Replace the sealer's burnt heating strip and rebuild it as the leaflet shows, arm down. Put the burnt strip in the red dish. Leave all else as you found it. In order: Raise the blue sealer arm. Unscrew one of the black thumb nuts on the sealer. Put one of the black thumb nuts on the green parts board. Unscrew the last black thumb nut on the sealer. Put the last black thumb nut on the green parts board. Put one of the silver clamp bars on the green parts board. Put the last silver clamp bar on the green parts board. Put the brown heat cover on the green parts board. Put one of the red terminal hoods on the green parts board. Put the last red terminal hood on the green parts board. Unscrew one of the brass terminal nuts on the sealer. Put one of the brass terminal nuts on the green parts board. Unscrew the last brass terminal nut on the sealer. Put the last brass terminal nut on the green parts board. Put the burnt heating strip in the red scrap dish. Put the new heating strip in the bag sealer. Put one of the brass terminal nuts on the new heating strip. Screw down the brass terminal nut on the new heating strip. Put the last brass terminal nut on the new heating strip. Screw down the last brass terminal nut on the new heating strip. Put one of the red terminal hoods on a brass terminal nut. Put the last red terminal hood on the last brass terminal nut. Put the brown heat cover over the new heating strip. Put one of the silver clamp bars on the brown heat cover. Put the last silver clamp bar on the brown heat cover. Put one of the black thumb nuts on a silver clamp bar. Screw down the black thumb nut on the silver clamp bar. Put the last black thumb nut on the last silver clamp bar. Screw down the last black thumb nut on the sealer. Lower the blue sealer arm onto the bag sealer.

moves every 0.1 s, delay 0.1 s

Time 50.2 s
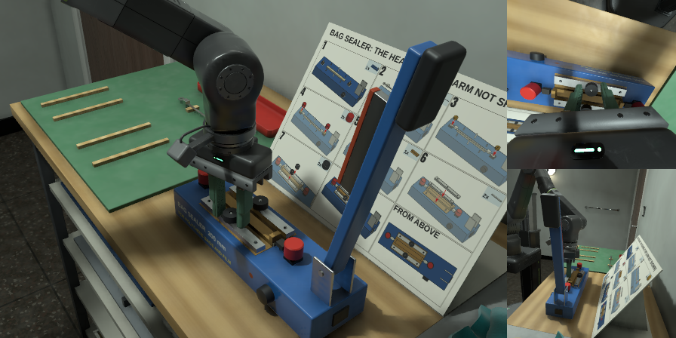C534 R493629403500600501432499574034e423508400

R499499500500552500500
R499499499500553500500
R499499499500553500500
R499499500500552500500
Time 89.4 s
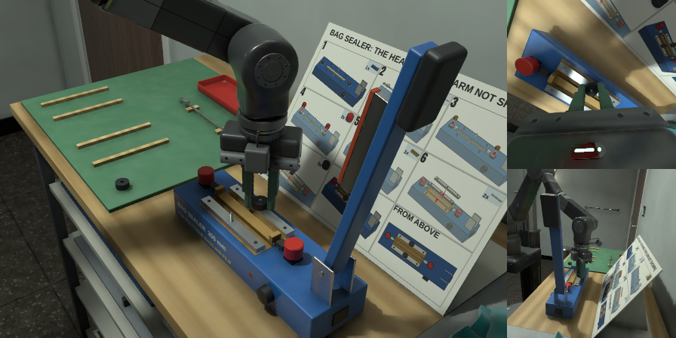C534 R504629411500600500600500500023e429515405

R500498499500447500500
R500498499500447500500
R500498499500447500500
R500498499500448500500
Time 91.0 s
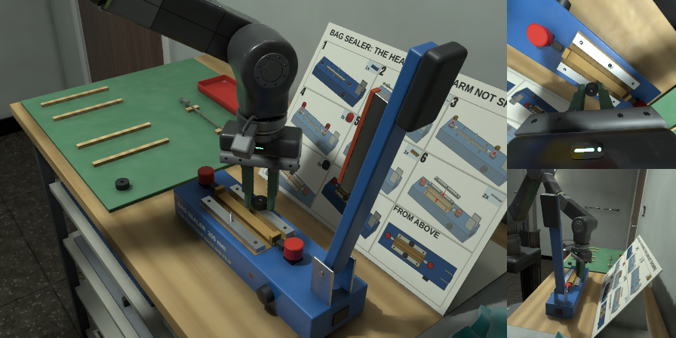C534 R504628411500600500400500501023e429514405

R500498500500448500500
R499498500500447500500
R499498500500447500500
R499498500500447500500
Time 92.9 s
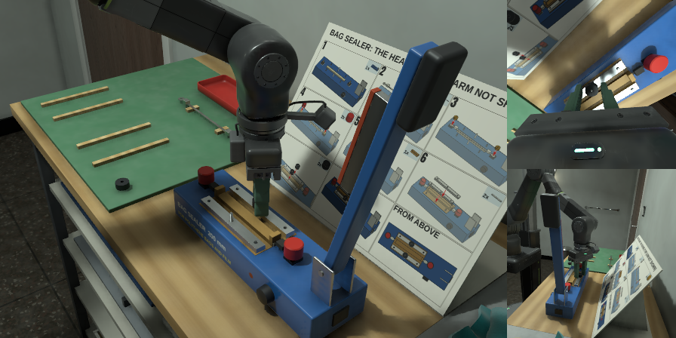C534 R504629411500600500504500400034e429515405

R499499499500502500500
R499499499500510500500
R499499499500520500500
R499499499500534500500
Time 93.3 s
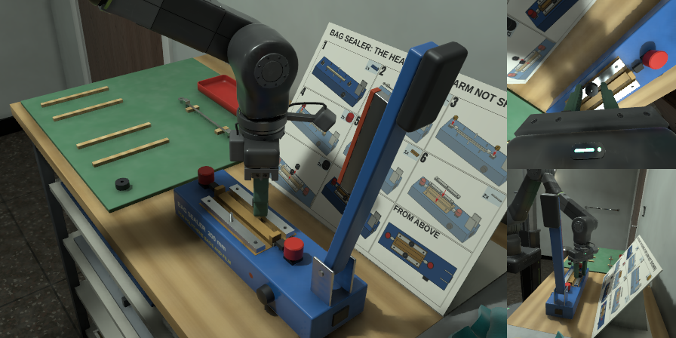C534 R504628411500600500489500401034e429515405

R499499500500546500500
R499499500500551500500
R499499500500552500500
R499500499500553500500
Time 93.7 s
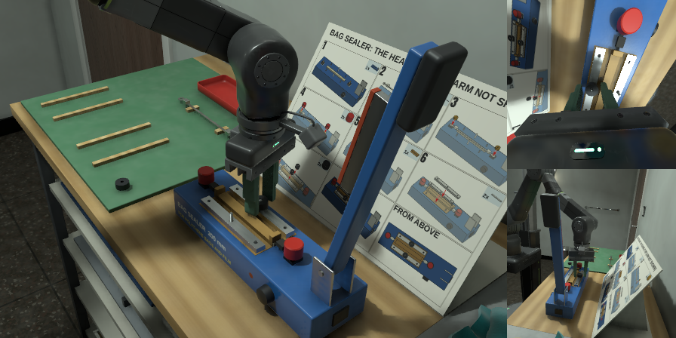C534 R504628411500600500426500432034e429515405

R499500499500553500500
R499500499500552500500
R499499500500552500500
R499499500500553500500
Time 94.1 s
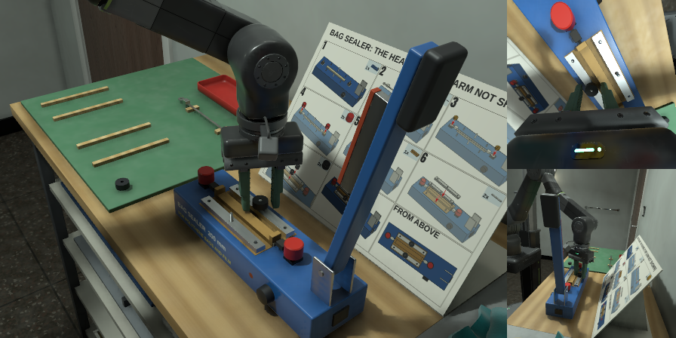C534 R504629411500600500400500504034e429515405

R499499500500553500500
R499499500500552500500
R500499500500552500500
R500499499500552500500
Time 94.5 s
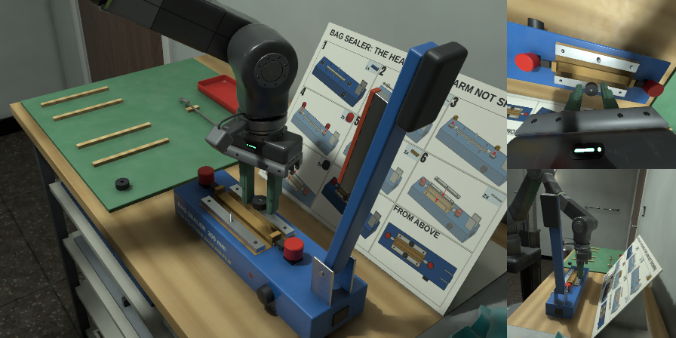C534 R504628411500600500432500573034e429515405

R499500499500552500500
R499499499500553500500
R499499500500553500500
R499499500500552500500
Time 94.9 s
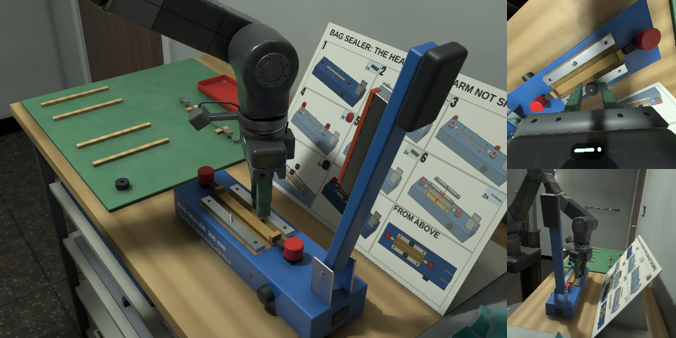C534 R504628411500600500503500600034e429515405

R499500500500552499500
R499499499500552499500
R499499499501552500500
R499499500501553500500
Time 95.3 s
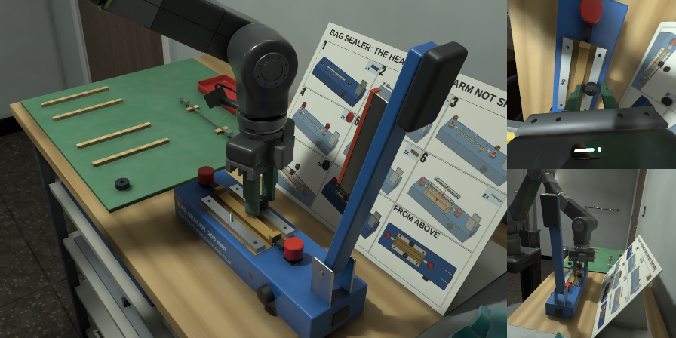C534 R504628411500600500572500570034e429515405

R499500500500553500500
R499499500500552500500
R499499500500552500500
R499499499500553500500
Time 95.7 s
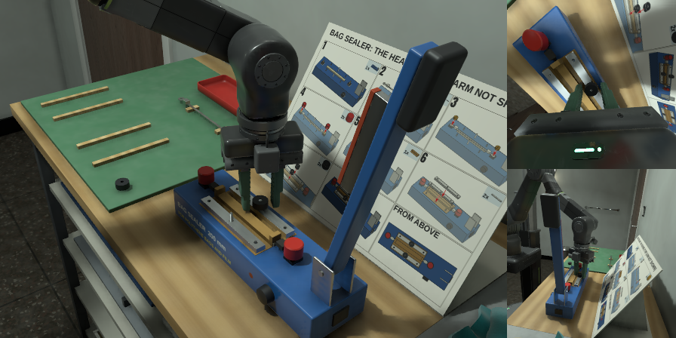C534 R504628411500600500600500499034e429515405

R500500499500553500500
R500500499500552500500
R499499500500550500500
R499499500500538499500
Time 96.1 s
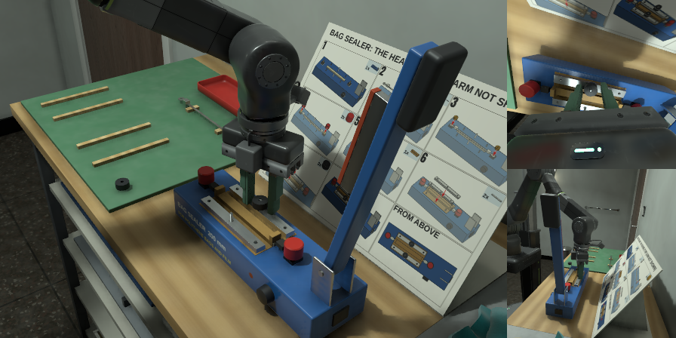C534 R504628411500600500571500430034e429515405

R499499500500525499500
R499499500500512500500
hold
hold
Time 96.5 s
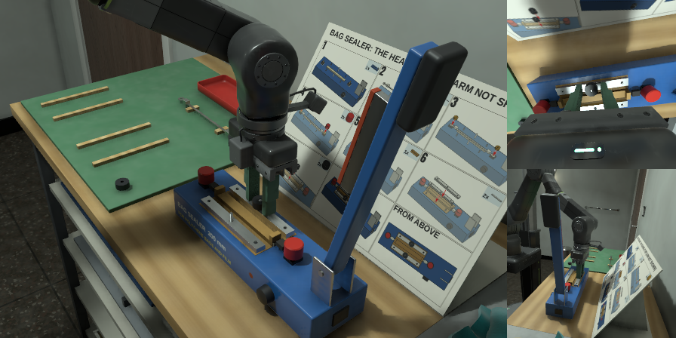C534 R504628411500600500553500415034e429515405

R499500499500500500466
hold
hold
R499499500
hold
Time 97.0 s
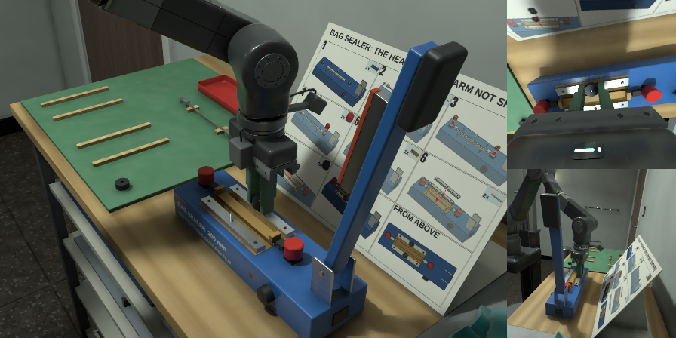C534 R504629411500600500553500415023e429515405

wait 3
R499498499
R499497499500498500500
R499497499500490500500
R499497499500480500500
R499497499500466500500
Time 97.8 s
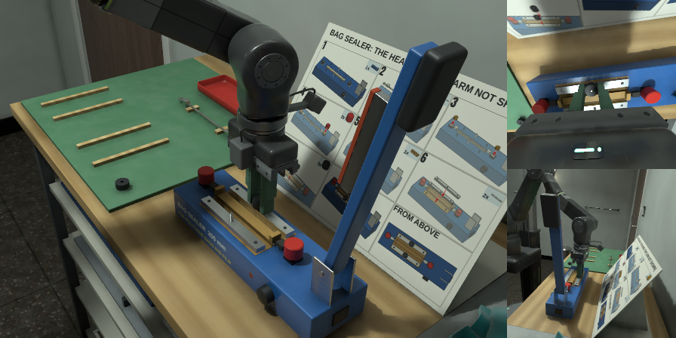C534 R504629411500600500561500421023e429515405

R499497499500454500500
R499497499500449500500
R500497499500448500500
R500497499500448500500
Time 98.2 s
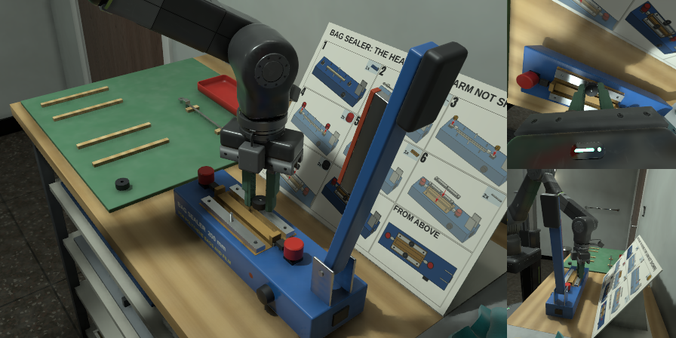C534 R504629411500600500597500476023e429515405

R500497499500448500500
R500497499500447500500
R500497499500447500500
R500497499500448500500
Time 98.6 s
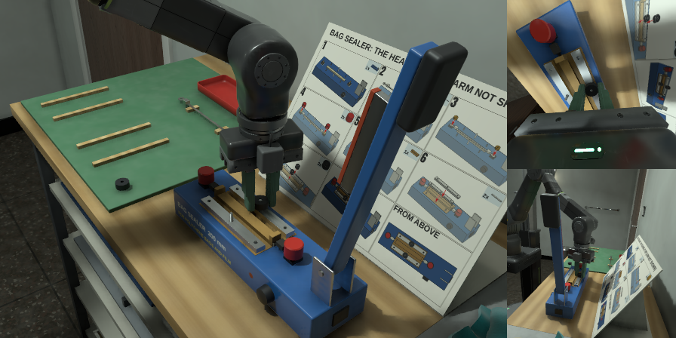C534 R504628411500600500586500551023e429515405

R500497499500448500500
R500497499500448500500
R500497500500448500500
R500497500500448500500
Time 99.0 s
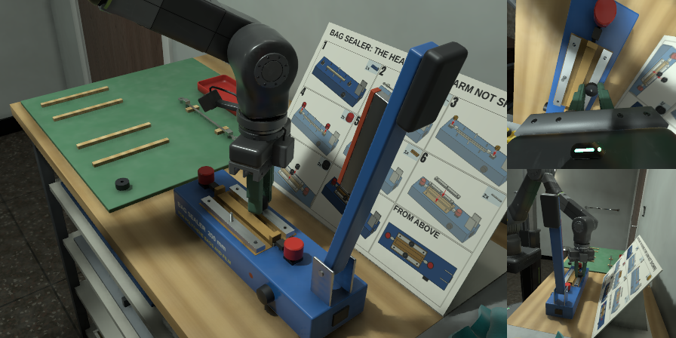C534 R504628411500600500527500596023e429515405

R500497500500447500500
R500497500500447500500
R500497500500448500500
R500497500501448500500
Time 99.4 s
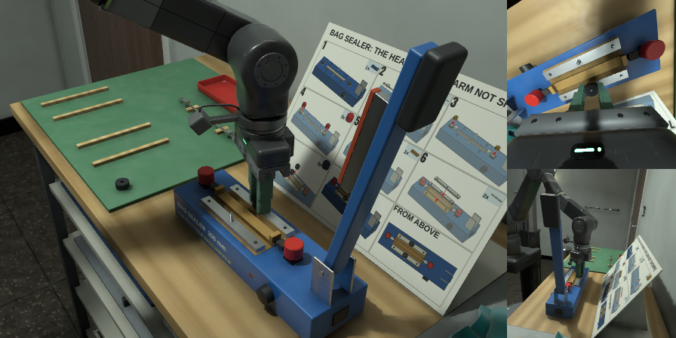C534 R504628411500600499451500587023e429515405

R500497500501448500500
R500497500500448500500
R500497500500448500500
R500497500500448500500
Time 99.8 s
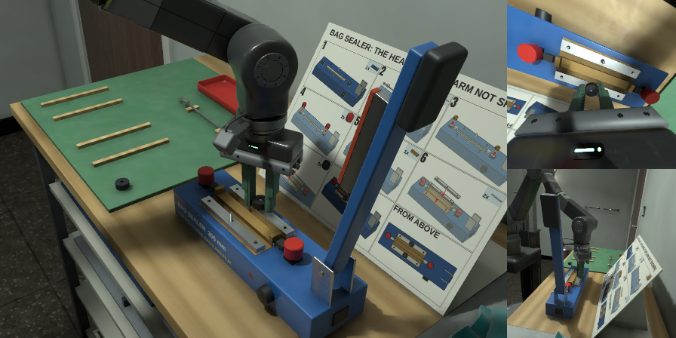C534 R504628411500600500404500529023e429514405

R499497500500448500500
R499497500500448500500
R499497500500448500500
R499497500500448500500
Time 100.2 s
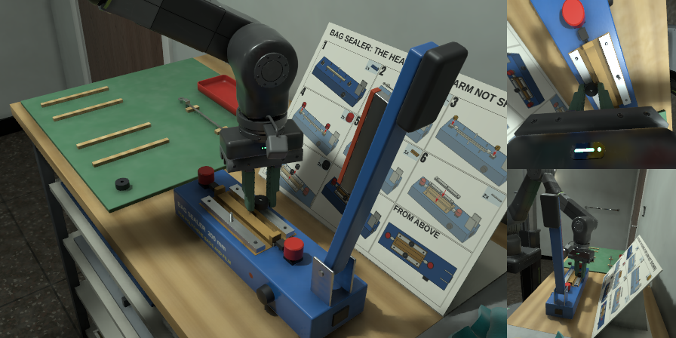C534 R504628411500600500411500454023e429514405

R499498500500448500500
R499498500500448500500
R499498500500450500500
R499498500500461500500
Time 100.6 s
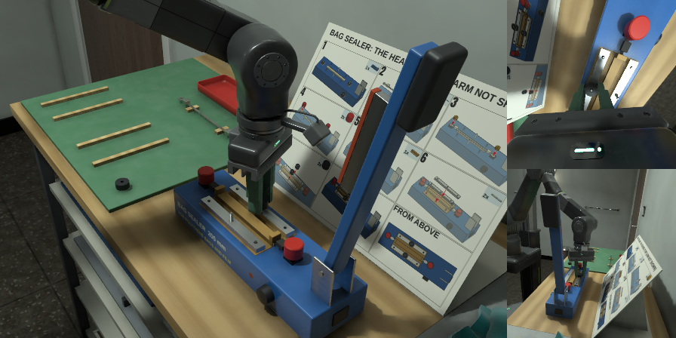C534 R504628411500600500468500405023e429514405

R499498500500475500500
R499498500500486500500
R499498500500492500500
hold
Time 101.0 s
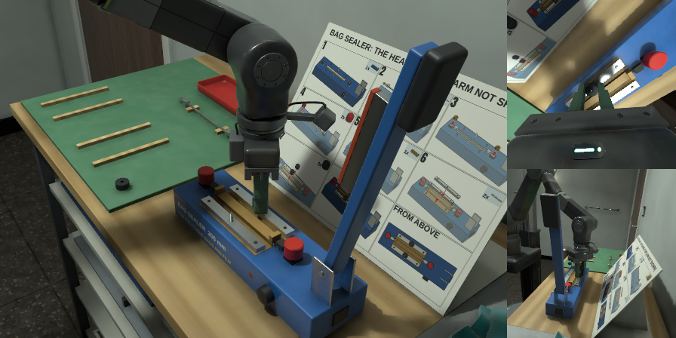C534 R504628411500600500502500400023e429514405

hold
hold
R499499500500500500514
R499499500500500500511
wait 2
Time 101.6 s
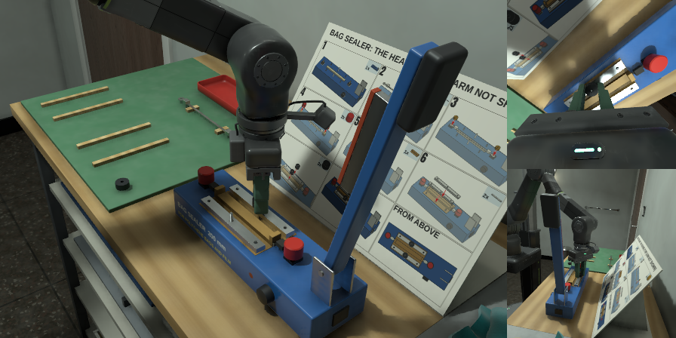C534 R504628411500600500504500400027e429514405

hold
hold
R499500499500502500500
R499499499500510500500
R499499499500520500500
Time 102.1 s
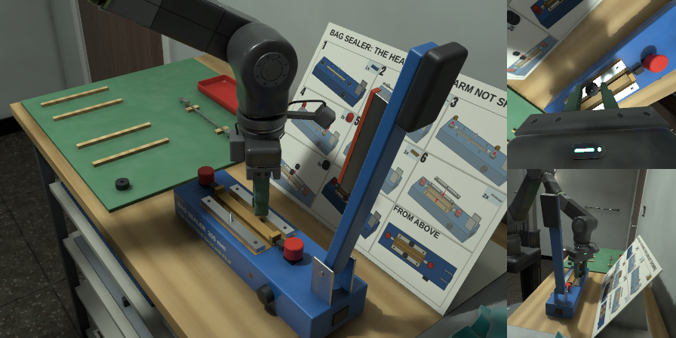C534 R504628411500600500501500400034e429514405

R499499499500534500500
R499500499500546500500
R499499500500552500500
R499499500500553500500
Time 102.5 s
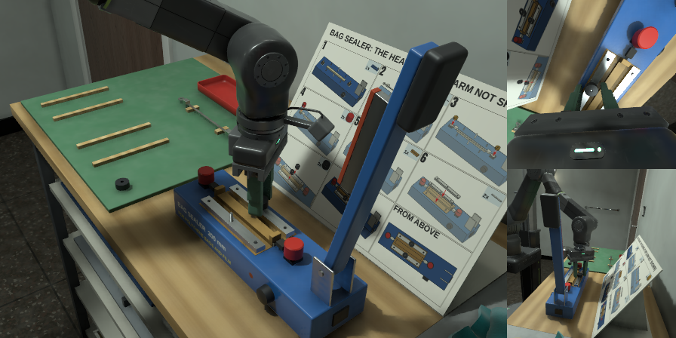C534 R504628411500600500448500414034e429514405

R499499500500552500500
R499500500500552500500
R500500500500552500500
R500499500500553500500
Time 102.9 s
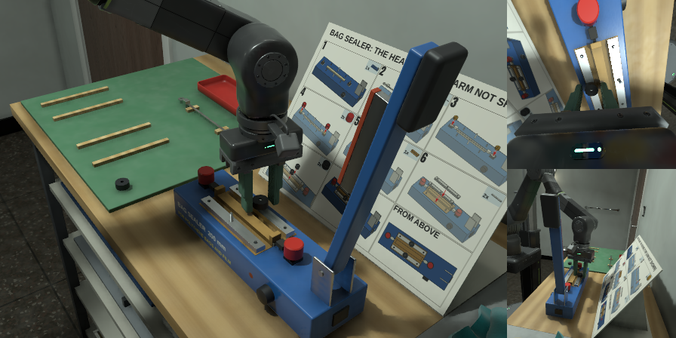C534 R504628411500600500403500475034e429515405

R499499499500553500500
R499499499500552500500
R499499499500552500500
R499499500500552500500
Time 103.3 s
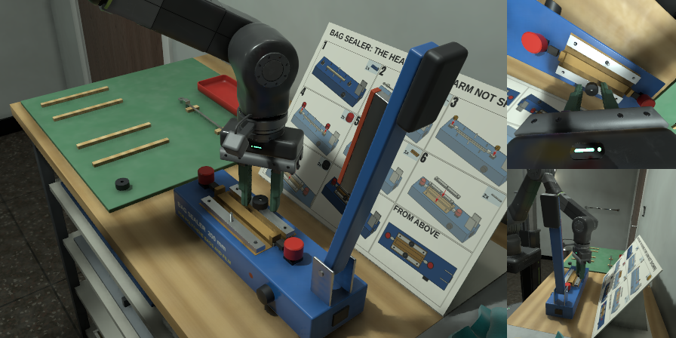C534 R504628411500600500414500550034e429515405

R499499500500552500500
R499499500500553499500
R499500499500553499500
R499500499501552500500
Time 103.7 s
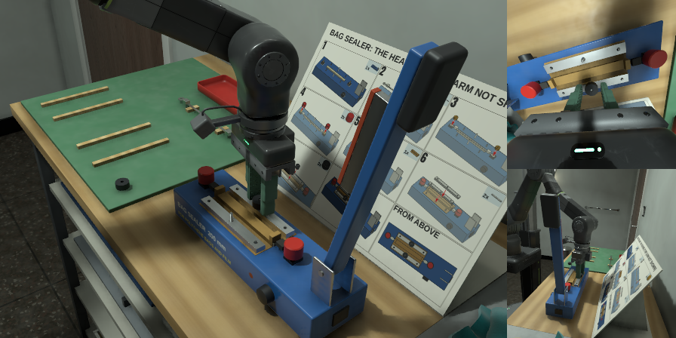C534 R504628411500600500474501597034e429514405

R499499499501552500500
R499499500500552500500
R499499500500552500500
R499500500500553500500
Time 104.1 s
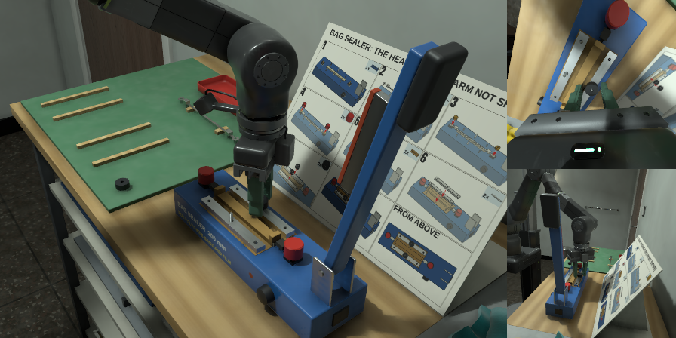C534 R504628411500600500549500587034e429514405

R499499499500553500500
R499499500500552500500
R499499500500552500500
R499500500500552500500
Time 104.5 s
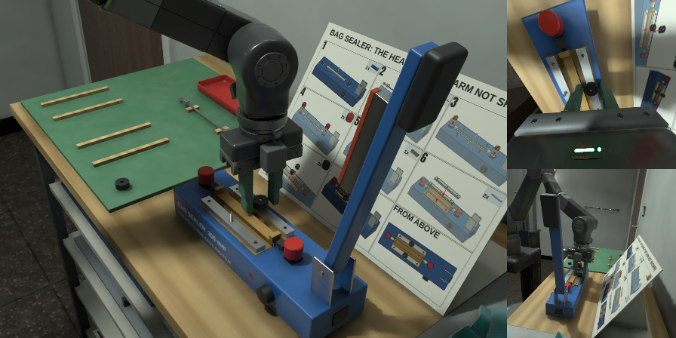C534 R504628411500600500596500528034e429515405

R500500499500553499500
R500499499500553499500
R499499500501552500500
R499499500501550500500
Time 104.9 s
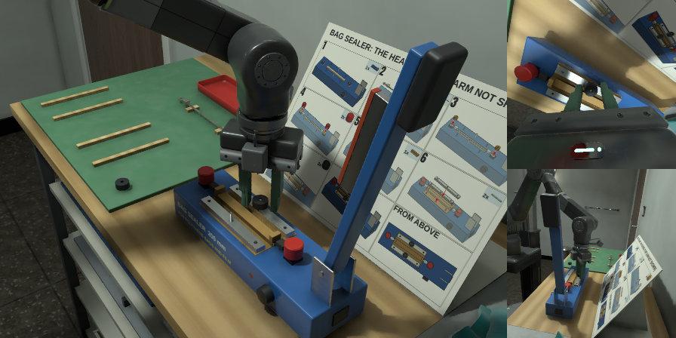C534 R504628411500600500588500452034e429515405

R499499499500539500500
R499499499500525500500
R499499500500512500500
hold
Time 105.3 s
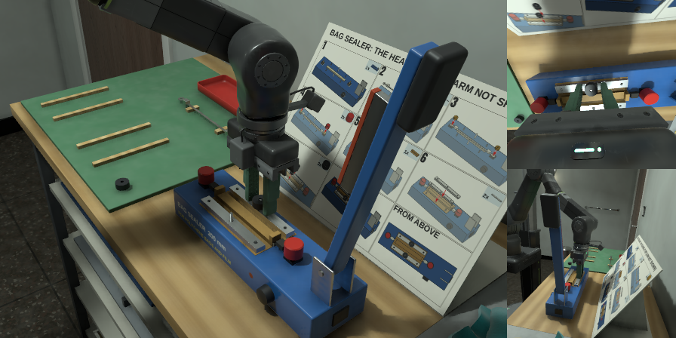C534 R504628411500600500554500416034e429514404

hold
R499500500500499500466
hold
hold
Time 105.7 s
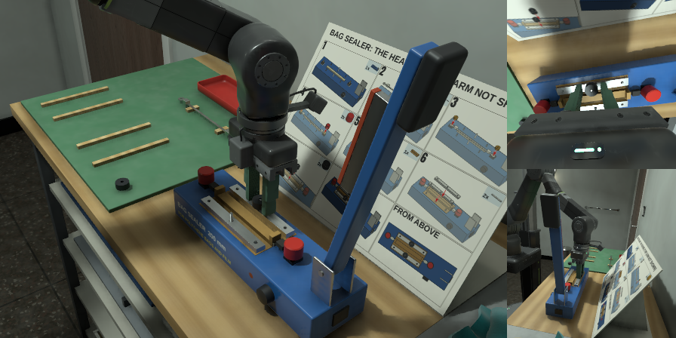C534 R504628411500600500553500415026e429515405

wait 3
R499498499
R499497499500499500500
R499497499500491500500
R499497499500480500500
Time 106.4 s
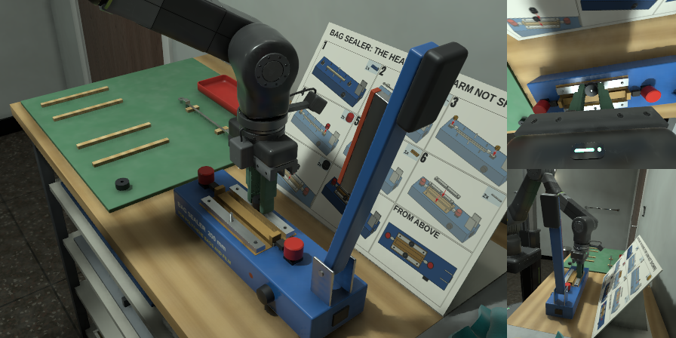C534 R504628411500600500558500418023e429515405

R499497500500465500500
R499497500500454500500
R499497500500449499500
R499497499500448499500
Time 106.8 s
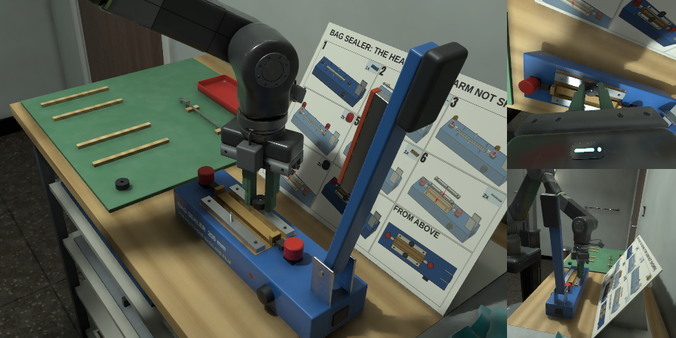C534 R504628411500600500594500467023e429514405

R499497499500448500500
R500497499500448500500
R500497499500448500500
R500497499500448500500
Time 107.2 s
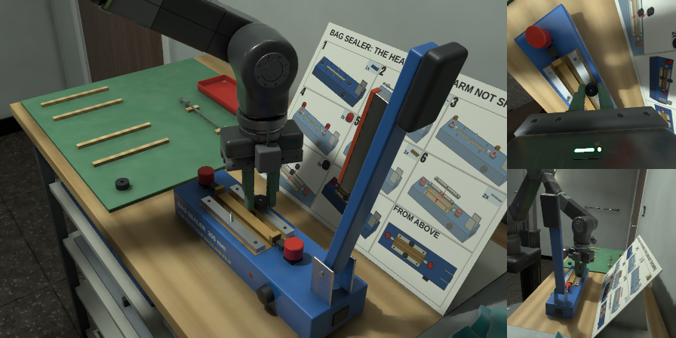C534 R504628411500600500591500542023e429514405

R500497499500448500500
R500497499500448500500
R500497499500448500500
R500497499500448500500
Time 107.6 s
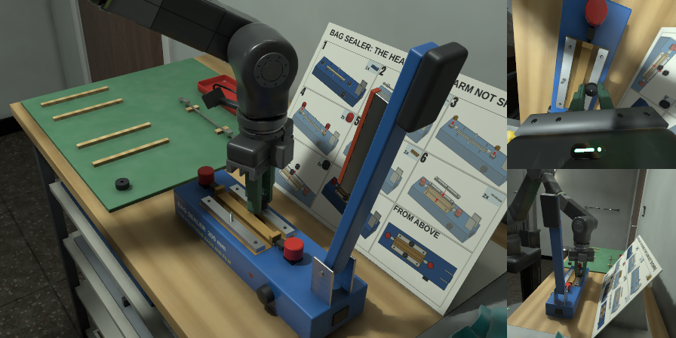C534 R504628411500600500536500593023e429514405

R500497499500448499500
R500497499500448499500
R500497500500448500500
R500497500500448500500
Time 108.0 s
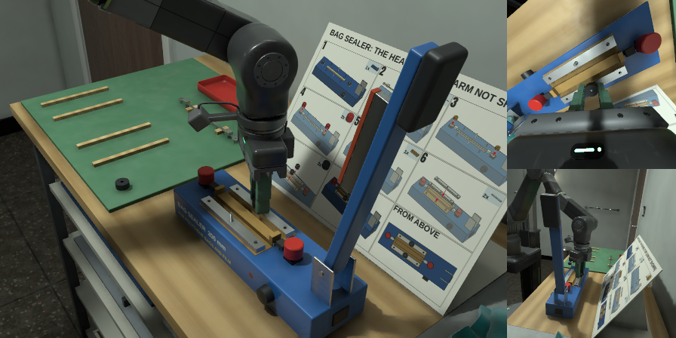C534 R504628411500600500460500592023e429514405

R500497500500448499500
R500497500500448499500
R500497500500447500500
R500497500500447500500
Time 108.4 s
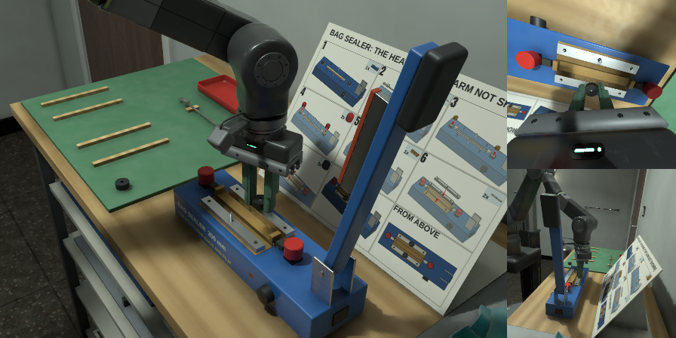C534 R504628411500600500407500538023e429514405

R500497500500448500500
R500497500500448500500
R499497500500448500500
R499497500501448500500
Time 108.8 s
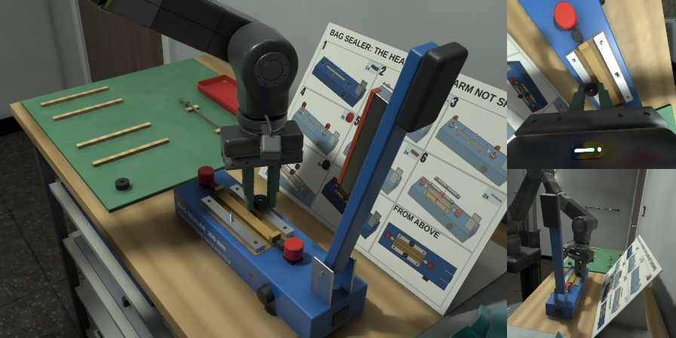C534 R504628411500600500407500462023e429514405

R499497500500448500500
R499497500500448500500
R499497500500448500500
R499497500500450500500
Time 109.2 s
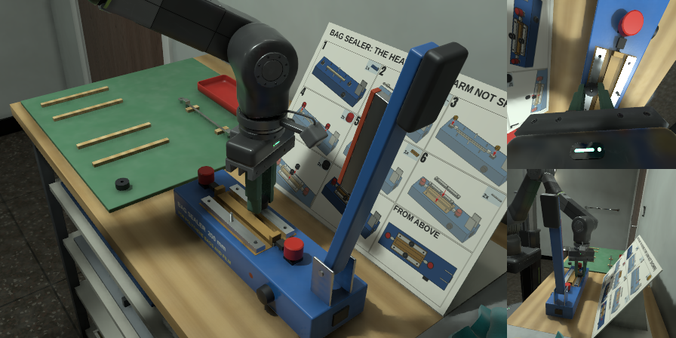C534 R504628411500600500460500408023e429514405

R499497500500461500500
R499497499500475500500
R499497499500486500500
R499498499500493500500
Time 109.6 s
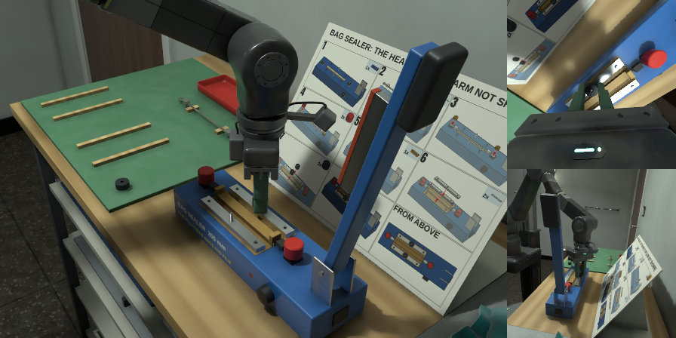C534 R504628411500600500501500400023e429514405

R499498500500497500500
hold
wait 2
R499499500500500500514
R499499500500500500511
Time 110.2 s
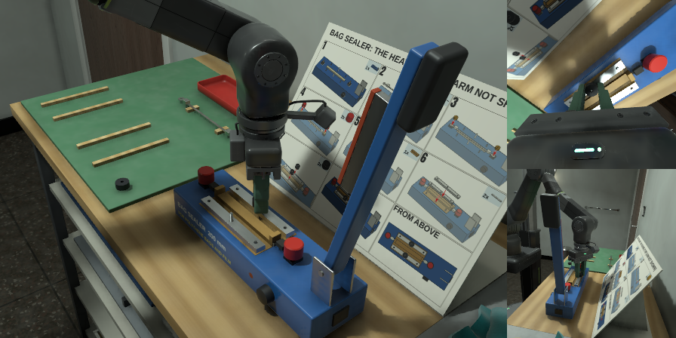C534 R504628411500600500504500400023e429514405

hold
hold
R499500499500502500500
R499500499500510500500
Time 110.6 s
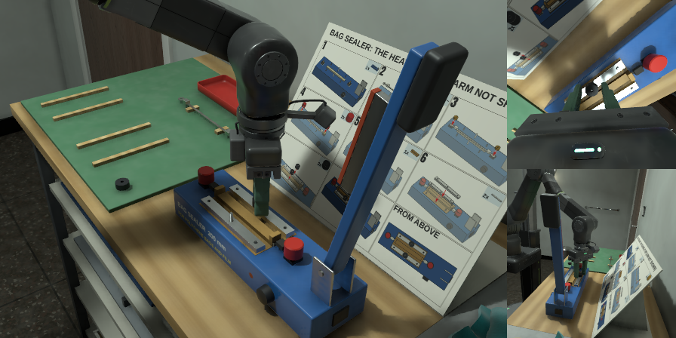C534 R504628411500600500503500400034e429514405

R499499499500520500500
R499499500500534500500
R499499500500546500500
R499500500500552500500
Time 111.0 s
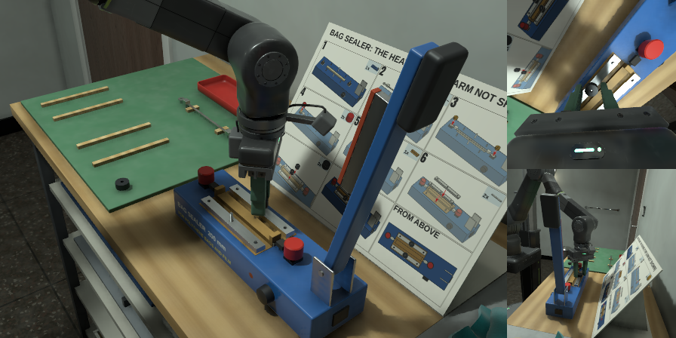C534 R504628411500600500466500406034e429514405

R499499499500553500500
R499499499500552500500
R499499499500552500500
R499500500500552500500
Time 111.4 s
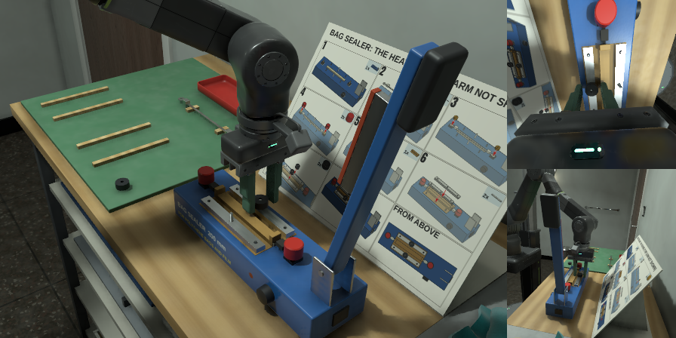C534 R504628411500600500410500457034e429514405

R499500500500552500500
R499499500500553500500
R499499499500553500500
R499499499500552500500
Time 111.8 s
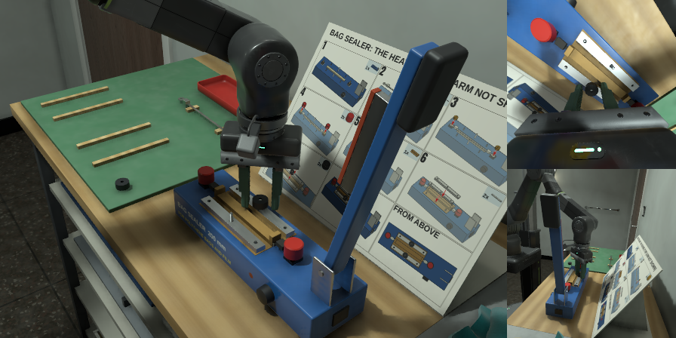C534 R504628411500600500406500533034e429514405

R499499500500552500500
R499499500500552500500
R500499500500553500500
R500499500500553500500
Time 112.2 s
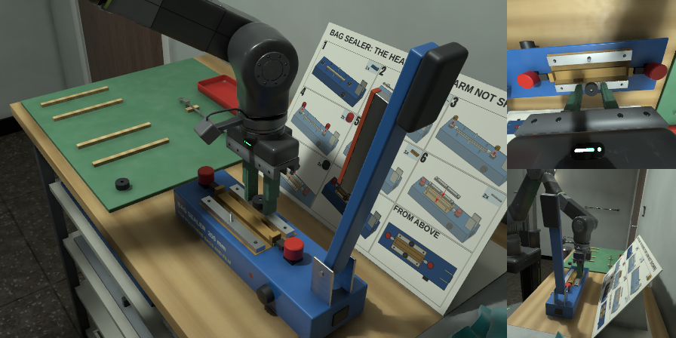C534 R504628411500600500456500590034e429514405

R499499500500552500500
R499499499500552499500
R499500499500552499500
R499500500500552500500
